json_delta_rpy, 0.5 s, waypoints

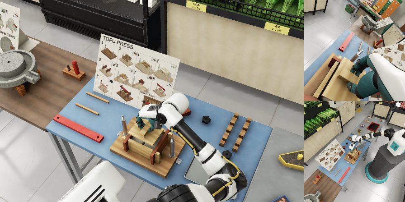R 475 -328 144, 3 12 -99, 86 50 8, 18, tips 15 30 124, 24 64 125, 5 64 124, -10 42 56, -22 42 51. Base. Camera -233 -1 1228, 58 -29 -76, -50 -87 -4

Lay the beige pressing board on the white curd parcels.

{"arm": {"position": {"x": -4.1, "y": 1.0, "z": -1.1}, "rotation": {"roll": 1.8, "pitch": 0.8, "yaw": 0.5}, "grip": 0.04, "thumb": {"thumb_x": 3.0, "thumb_y": 24.3, "thumb_z": -8.5}, "index": {"index_x": -1.7, "index_y": -12.9, "index_z": -4.2}, "middle": {"middle_x": -0.2, "middle_y": -11.7, "middle_z": -4.9}, "ring": {"ring_x": -0.3, "ring_y": -0.6, "ring_z": 0.2}, "little": {"little_x": 0.7, "little_y": -0.8, "little_z": 0.4}}, "base": {"forward": 0.1, "left": 0.0, "turn_left": 0.0}}
